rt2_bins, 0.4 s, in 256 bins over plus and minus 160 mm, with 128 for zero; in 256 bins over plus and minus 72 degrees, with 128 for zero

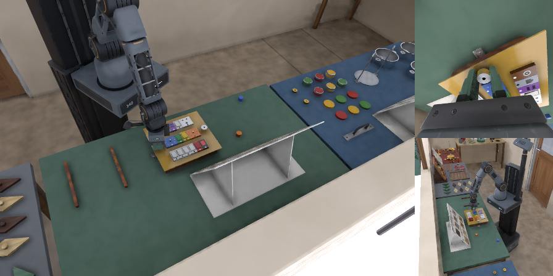R 385 -105 72, 0 0 -100, -71 70 0, 25. Base. Camera 878 -543 919, -33 53 -78, 80 59 6

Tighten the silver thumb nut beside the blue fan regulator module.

0 128 128 128 128 128 71 204 128 128 128
